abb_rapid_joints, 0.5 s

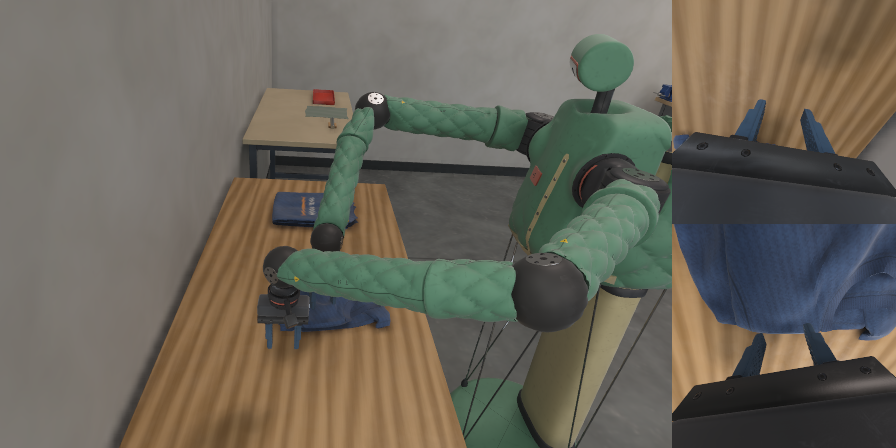R joints 97 9 -121 88 -82 61 143, 771 120 86, 0 -1 -100, -92 -39 0, 54. L joints 95 49 -110 87 93 -73 -53, 872 370 162, 0 0 -100, 100 -1 0, 50. Torso joints 750. Base. Camera 835 1176 910, -7 -88 -47, -100 5 6
T_ROB_R: MoveAbsJ [96.8,8.8,-121.2,87.8,-81.9,60.6,142.6], vmax, fine, tool0;
T_ROB_R: g_MoveTo 53.5;
T_ROB_L: MoveAbsJ [94.7,48.7,-110.1,86.9,93.5,-73.4,-53.3], vmax, fine, tool0;
T_ROB_L: g_MoveTo 50.2;
Set_torso [749.6];
Set_base [0.0,0.0,0.0];

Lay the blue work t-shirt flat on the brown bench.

T_ROB_R: MoveAbsJ [95.2,8.4,-121.8,86.8,-83.0,59.2,143.9], vmax, fine, tool0;
Set_base [0.0,0.1,0.0];
